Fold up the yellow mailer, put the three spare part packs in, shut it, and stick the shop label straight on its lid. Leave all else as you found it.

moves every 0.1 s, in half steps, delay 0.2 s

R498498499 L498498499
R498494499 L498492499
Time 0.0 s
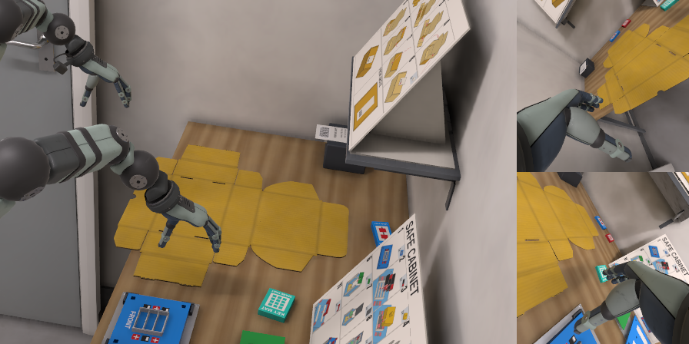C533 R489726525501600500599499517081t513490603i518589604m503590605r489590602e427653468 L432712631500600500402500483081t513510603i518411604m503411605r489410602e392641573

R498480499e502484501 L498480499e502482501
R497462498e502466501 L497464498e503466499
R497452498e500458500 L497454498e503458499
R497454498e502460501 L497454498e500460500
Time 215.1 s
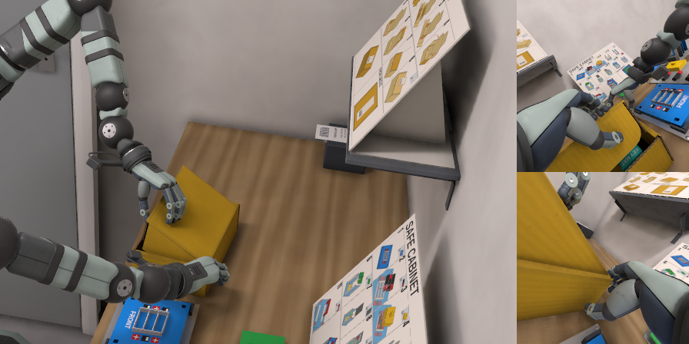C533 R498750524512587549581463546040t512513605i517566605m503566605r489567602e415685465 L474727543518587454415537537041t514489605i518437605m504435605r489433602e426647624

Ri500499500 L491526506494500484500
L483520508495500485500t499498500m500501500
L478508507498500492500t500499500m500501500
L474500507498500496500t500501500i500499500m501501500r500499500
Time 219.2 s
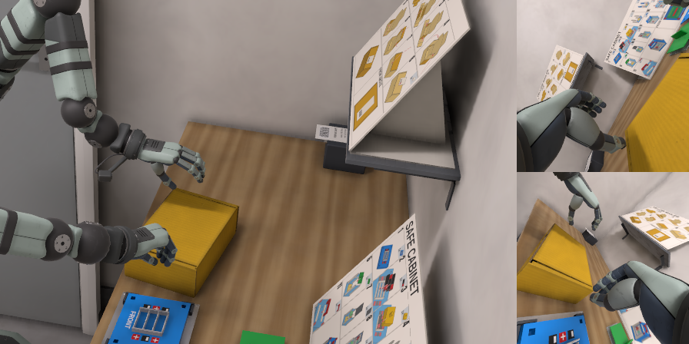C533 R476728514525592530570461559000t513533605i517544606m503542606r489542603e393662452 L484720568560580507422556527059t513497605i518425605m503425605r489426603e414637596

Rt501511496i500493497m500497498 Lt500501500i500498500m500499500r500500499
Rt501515494i499491496m500496497 Lt500505500i501493500m501495500r500514496
Rt502518492i499489495m501495497 Lt500511499i501491500m501490500r501532484
Rm501496498 Lt500513499i502488499m502487500r502539464
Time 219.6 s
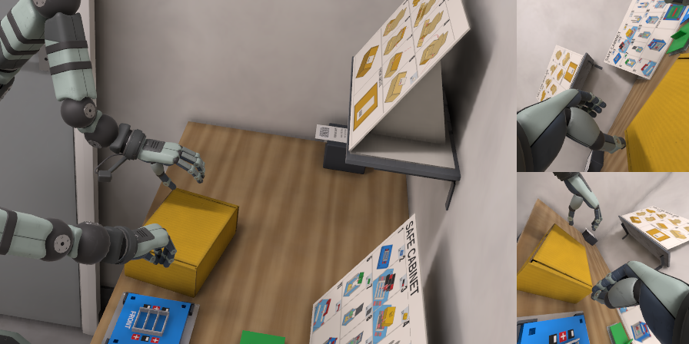C533 R476728514525592530570461559000t512536604i518542605m503540604r489542603e393662452 L484720568560580507422556527064t512499605i518421606m504423606r489433601e414637596

Lm501489500r502527460
Rt502514493i499490496 Li501495499
Lr501502488
Ri498491496m499496498 Lr500500495
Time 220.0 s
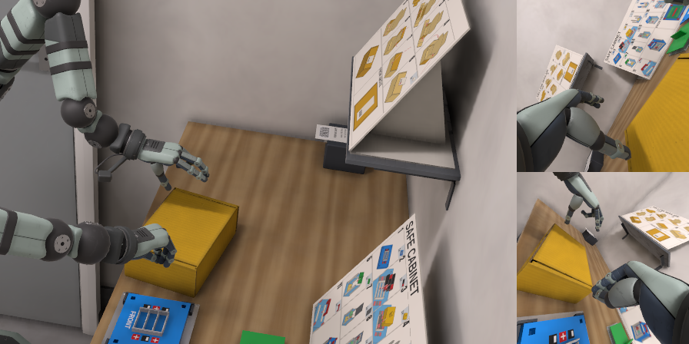C533 R476728514525592530570461559000t512538603i519542605m504541605r489542603e393662452 L484720568560580507422556527081t512510603i520411604m505411606r491466562e414637596

Rt501509495i498493497m499498498 Lr500500496 B501500500
Rt500500499i498499499m499500500 B507500501
Rt500498500i499499500 L499500502 B518499501
R503502502 B529498502
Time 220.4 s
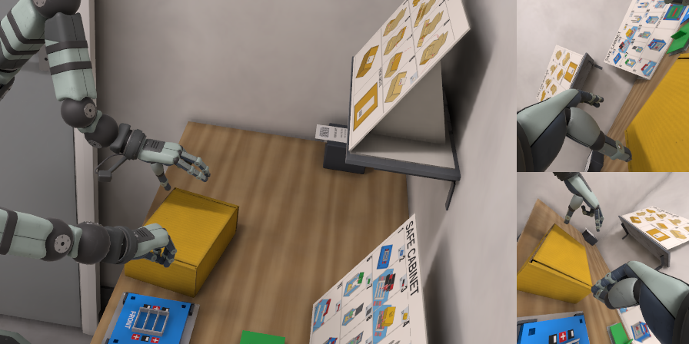C533 R476728514526592530570461560000t512538602i519542605m503541604r489542603e394662451 L485720568560580507422556527081t512510603i520411604m505410606r491466556e416637595

B538497503
B545497503
Rt500502499 B546497503
Rm501500500 B544497503
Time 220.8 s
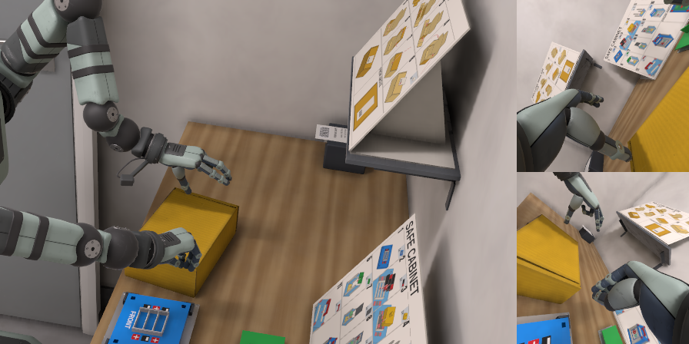C533 R493729512525592531570461560000t512535603i519542606m503541605r489542603e411663449 L501721565560580507422556527081t512510603i520411604m505410606r491467555e431637593

B537497503
Rm501499500 B528498502
B516499501
hold
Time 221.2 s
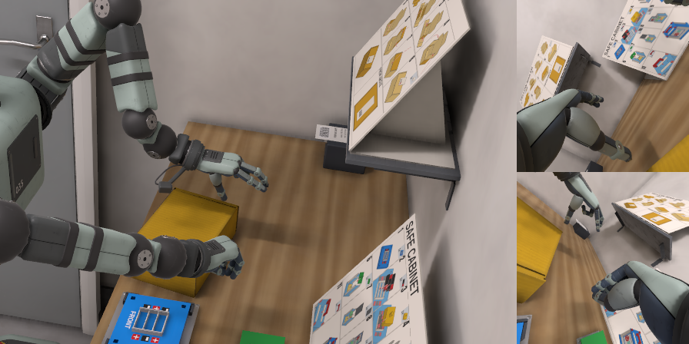C533 R509729509525592531569461561000t512535603i518542606m504541605r489542603e427662445 L518721563559580508421556526081t512510603i520411604m505410606r491467555e446637589

Rt500503500
hold
hold
hold
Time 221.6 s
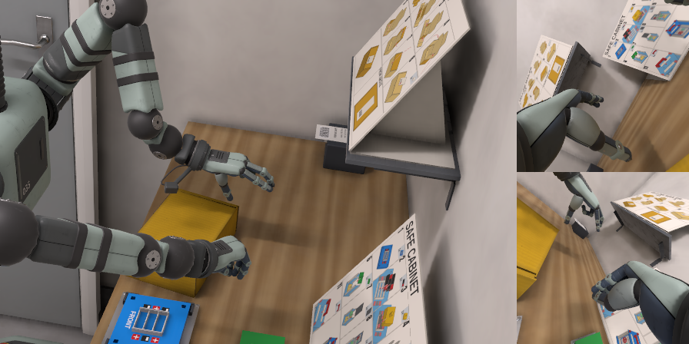C533 R509728509525592531569461561000t512535603i518542606m504541605r489542603e428662445 L517720563560580508422556526081t512510603i520411604m505410606r491467555e447637589

Ri500498499
hold
hold
hold
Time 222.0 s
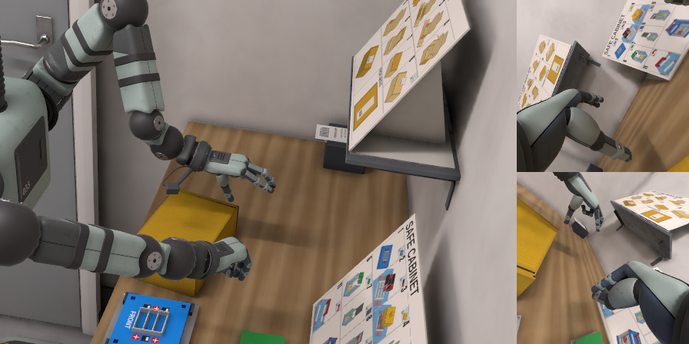C533 R510728509525592531569461561000t512536604i519542605m504541605r489542603e428662445 L518720563560580508421556526081t512510603i520411604m505410606r491467555e448637589

hold
L516502541498498496500t500492502i500503501m500503500
L532504583497496491500t500489501i500506501m500507499
L537506603498496489500t500486501i500509501m500510500
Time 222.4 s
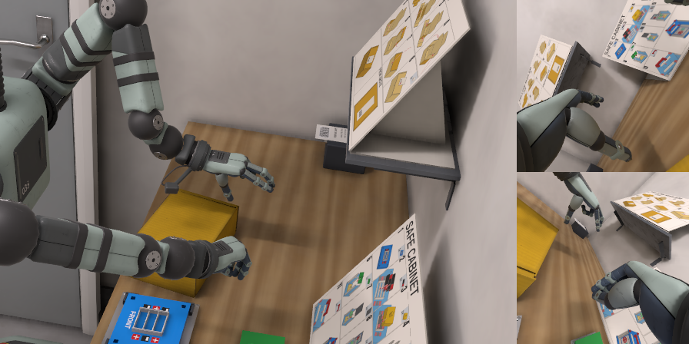C533 R510728509525592531569461561000t512536604i519542605m504541605r489542603e428662445 L520720566561579508422557525081t513509603i520411604m505411606r491467555e449637592

L536508602497496491500t500488500i500510500m500511500
Ri499497499 L530508596497496491500t500489500i500511500m500511500
L528510595498496489500t500489500i500511500m500511500e507510540
L527510594497496491500t500489500i500511500m500511500e516514505
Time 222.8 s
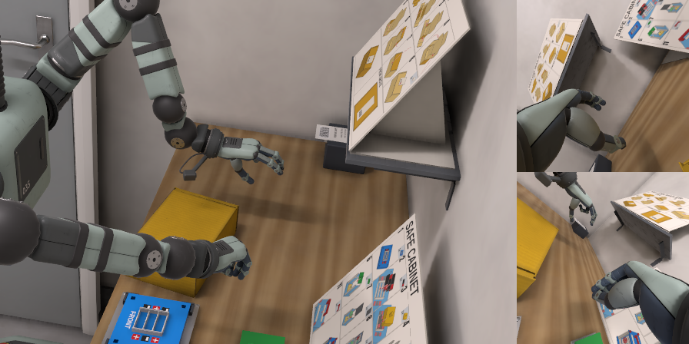C533 R510728509525592531569461561000t512536604i519542605m504541605r489542603e428662445 L529722591567574509426564521055t513492605i520425605m505425605r491467555e452639610

L527510594495496490500t500494500i500511500m500512500e530526486
L527510597496496488500t500496500i500505500m500505500
L525512600496496488500t500497500i500505500m501505500
L522514601496496488500t500498500i500502500m500501500
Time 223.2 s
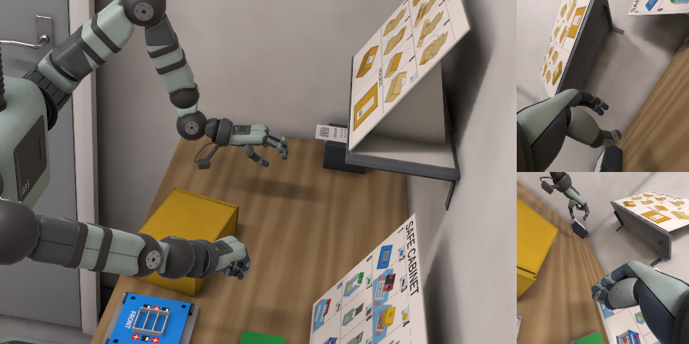C533 R510728509525592531569461561000t512536604i519542605m504541605r489542603e428662445 L534725609572569510430569518036t513485605i520436606m505436605r491467555e458644609

L522516601496496488500t501490498i500506499m500506498r500499499
L524518602496496488500t500499500i500502500m500502500r500499500
L524520602496496488500t500493499i500504499m500504499
L524520602496494488500t499504501i500499500m500499501r500500501
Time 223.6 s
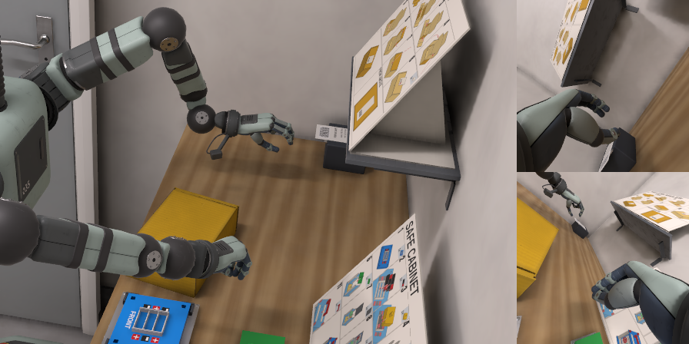C533 R510728509525592531569461561000t512536604i519542605m504541605r489542603e428662445 L540728631577563510436575515026t513478604i520440605m505440604r491466555e467659614

L525522597498494489500
L527524597498496489500
L532524593496496488500t500502500
L541528587498496489500
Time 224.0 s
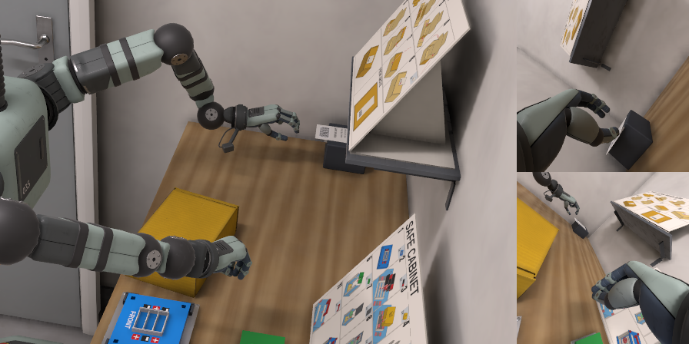C533 R510728509525592531569461561000t512536604i519542605m504541605r489542603e428662445 L546733653581557511442581511030t512481605i520440605m505439605r491466556e469672629

L548528579498496489500
L535518552497496493500
L512504518499496497500
hold
